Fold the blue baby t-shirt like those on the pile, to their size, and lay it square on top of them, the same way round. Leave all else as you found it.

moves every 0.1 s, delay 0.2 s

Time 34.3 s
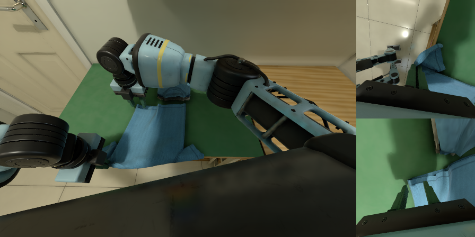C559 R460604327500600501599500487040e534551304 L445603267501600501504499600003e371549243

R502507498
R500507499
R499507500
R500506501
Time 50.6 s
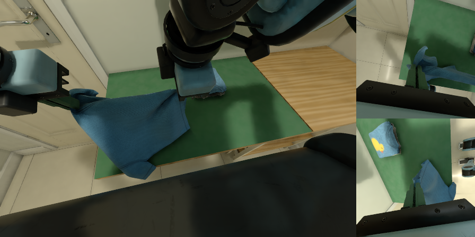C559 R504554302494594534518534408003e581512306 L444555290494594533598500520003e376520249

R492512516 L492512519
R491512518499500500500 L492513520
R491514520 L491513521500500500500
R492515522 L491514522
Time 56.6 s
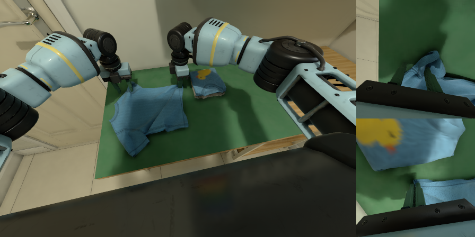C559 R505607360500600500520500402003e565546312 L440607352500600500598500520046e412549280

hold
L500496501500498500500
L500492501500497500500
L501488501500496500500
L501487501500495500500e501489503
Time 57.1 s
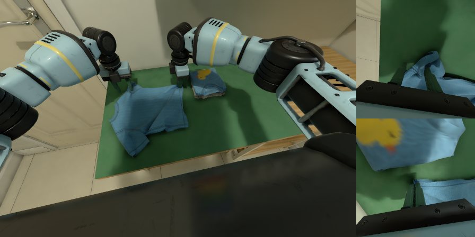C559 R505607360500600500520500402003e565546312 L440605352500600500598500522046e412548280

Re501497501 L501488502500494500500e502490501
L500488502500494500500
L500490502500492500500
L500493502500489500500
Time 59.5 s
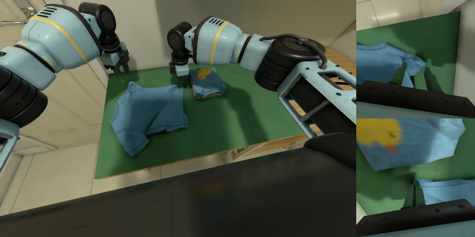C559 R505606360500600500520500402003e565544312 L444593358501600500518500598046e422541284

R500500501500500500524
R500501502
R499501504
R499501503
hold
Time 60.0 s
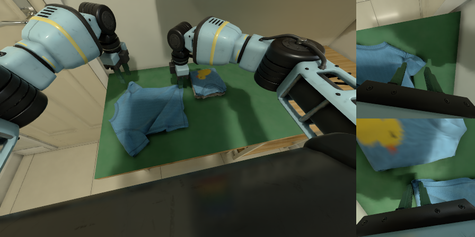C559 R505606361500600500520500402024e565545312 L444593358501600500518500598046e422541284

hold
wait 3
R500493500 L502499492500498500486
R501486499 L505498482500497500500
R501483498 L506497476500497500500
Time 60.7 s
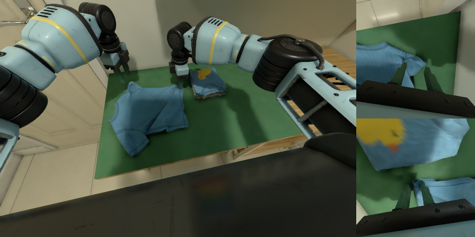C559 R505607361500600500520500402027e564545312 L444593358501600500518500598046e422541284

R501484498 L506497474500496500500e474499491
R500485497 L507498472499495500500
R500487496 L508497470499495500500
R500492491 L508498469500495500500
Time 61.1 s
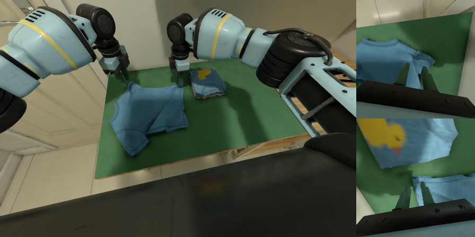C559 R505600360500600500520500402027e565542312 L446592349500600501513499599032e411541280

R500495484 L509499468500495500500
R501496474e519495499 L509499466499494499500
R502496466e524494498 L509499463499494499500
R503496459 L509499462499494500500
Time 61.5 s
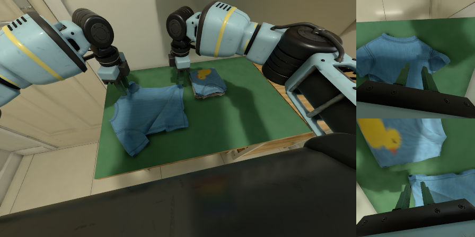C559 R505596356500600500520500402027e568540312 L450591335500600501505499600032e401542275

R503497455 L509499462499494500500e486499490
R504498457 L511501462499495500500e488499491
R505499461 L512501462500495500500
R503501466 L513502461499495500500
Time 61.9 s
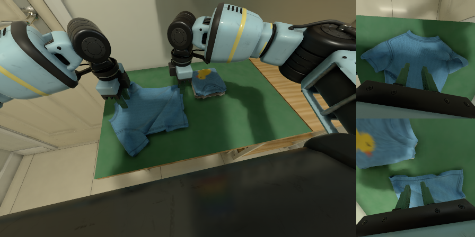C559 R506594339500600501520501402027e578538311 L454590319500600501496499600032e394543270

R501503471 L512503460499496500500
R500504473 L511503461499496500500
R501505475 L509503464499496499500
R502506477e504500499 L508505469500496499500e495501496
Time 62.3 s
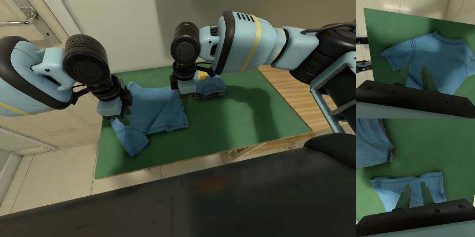C559 R507594324500600501520501402027e583539311 L459591301500600501489499599032e390544267

R502507479 L507507472500496500500
R501506482 L506507476499497500500
R501506483 L504507480499497500500
R501506485 L503511484
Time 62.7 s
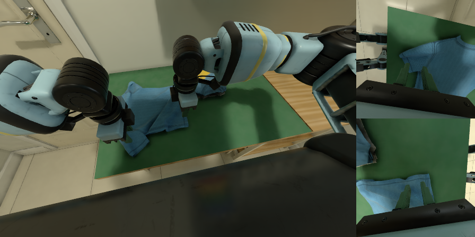C559 R508597314500600501520500402027e585539310 L463593287500600501482499598032e388545266

R502506487 L502514487
R501504493 L501510492
L500504497
R500500500
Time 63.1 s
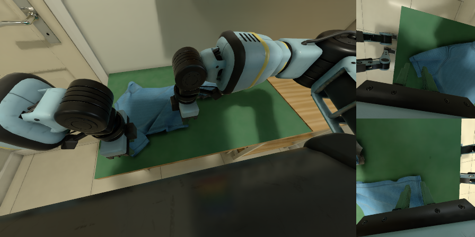C559 R508599307500600500520500402027e585541310 L464598279500600501480500598032e388549265

hold
hold
R500503500 L499503500
R500506500 L498506500
R500508500 L498508500
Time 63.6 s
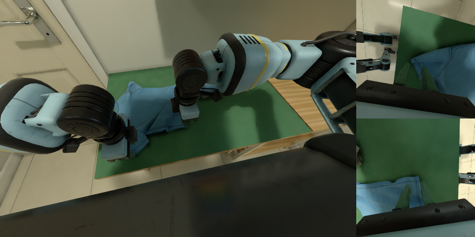C559 R508600306500600500520500402027e585541310 L464599279500600500480500598032e388549265

R500508500 L498509500
R500509500 L498510500
R500509500 L498510500
R500509500 L499509501
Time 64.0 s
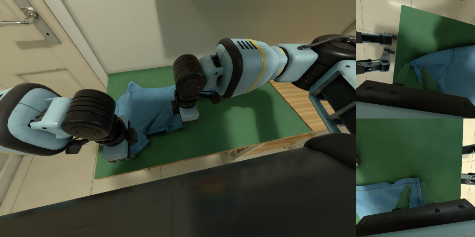C559 R509603306500600500520500402027e585543310 L463602279500600500480500598032e387551264

R500508500 L500509502
R500507500 L500509502
R501506500 L500507501
R501504500 L499504500
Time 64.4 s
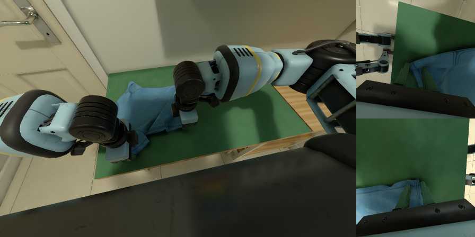C559 R509607306500600500520500402027e585545310 L463606279500600500480500598032e387554263

hold
hold
R500501501500500500490 L499502501500500500490
hold
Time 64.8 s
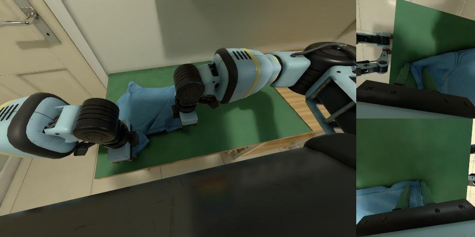C559 R509608306500600500520500402027e585546310 L463608279500600501480500598031e387555263

hold
L499502500499500500497
hold
hold
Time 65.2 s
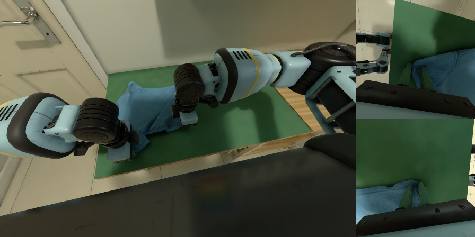C559 R509608307500600501520501402017e585546310 L463608280500600501480499598022e387555263

hold
R500502500500500500504
hold
L500502499500500500505
R500501501499501500497
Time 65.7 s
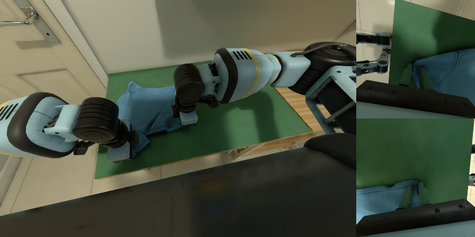C559 R508608307500600501520501402020e585546310 L462608280501600500480500598019e387555263

hold
L499502500499500500497
hold
R500502500500500500492 L499502500500500501490
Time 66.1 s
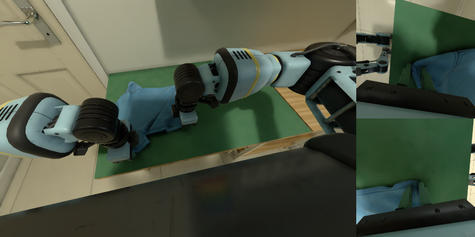C559 R508608307500600500519500402018e585546310 L463608280501600501480499598024e387555263

R501502501 L499502500500500501490
R501502500500500500497 L500502500500500500497
hold
R500502500499500499506
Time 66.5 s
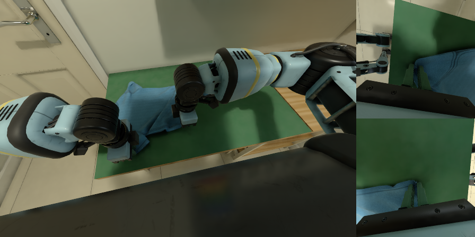C559 R508608307500600501519501402009e586546310 L462608280500600501480499598012e387554263

L499502500499500500500
hold
R501502501500500500497
hold
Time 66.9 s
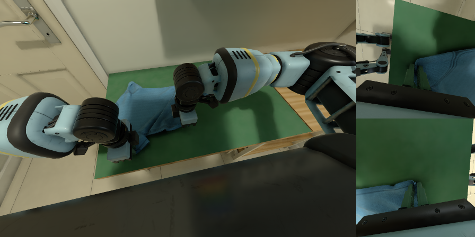C559 R509608307500600500519500402010e585546310 L462608280500600501480499598009e387555263

R500502500500500500506
hold
hold
hold
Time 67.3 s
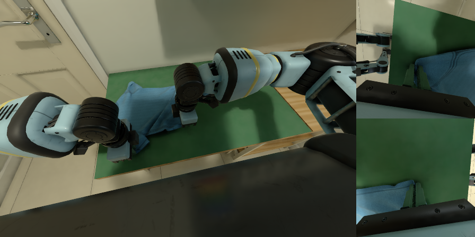C559 R509608307500600500519500402009e585546310 L462608280500600500480500598009e387555263

R500502501500500500495 L500502500500500500495
R500502501500500500495 L499502501500500500495
hold
hold
hold
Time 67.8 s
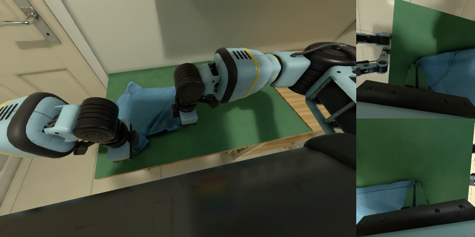C559 R509608307500600501519501402003e585546310 L462608280500600501480499598003e387555262

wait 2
R503500500e503495500 L499500498499500500500
R507498499e506495499 L499497496498500500500
R508497498 L499495495497500500500
R508496498 L499495494497500500500
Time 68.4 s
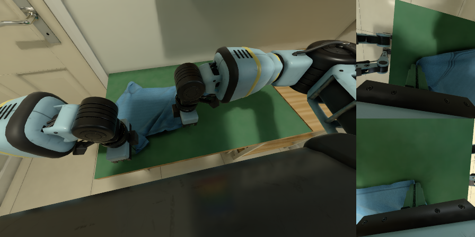C559 R510608307500600501519501402003e586545310 L462608279501600500480500598003e387554262

R508496497 L499495494497500499500
R508496495 L499496493497500499500
R506497493 L499497492496500499500
R504498492 L500498491495500499500
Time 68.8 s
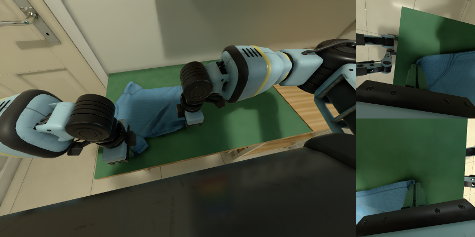C559 R513606306500600501519501402003e590544309 L462605277502600495480505598003e386554262

R503498492 L501499491495500499500
R504498491 L501500490495500499500
R505499490 L501500489494500499500e499499499
R505499490 L501500489494500499500
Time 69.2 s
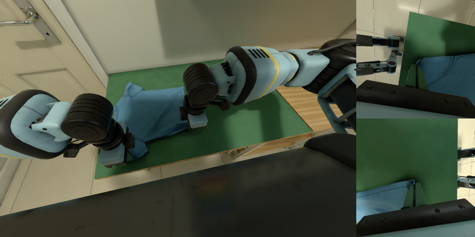C559 R515605302500600501519501402003e592544308 L462605273503599488480512597003e385554261

R505500490 L501500489495500499500
R505500489 L501500488495500499500
R505500489 L501500487495500499500
R505500490 L501500488495500499500
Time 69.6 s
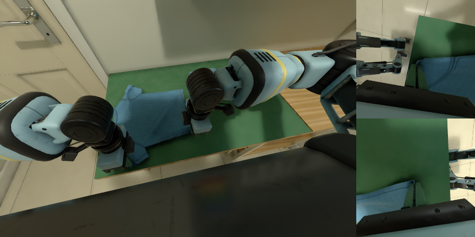C559 R517605298500600501519501402003e593544308 L462605268504598480481520596003e385554261

R504499490 L502500489495500499500
R504499490 L502500490496500499500
R504499490 L502500491496500500500
R504500492 L502500493497500500500
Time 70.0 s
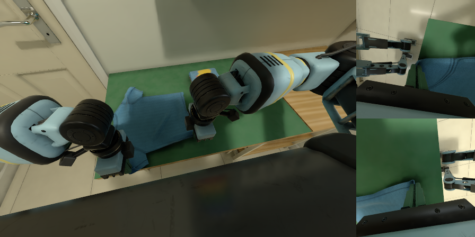C559 R519605293500600501519501402003e595544307 L463605263506596473481527594003e384555260

R502500496 L501500496
L500500498499500500500
hold
R500500500
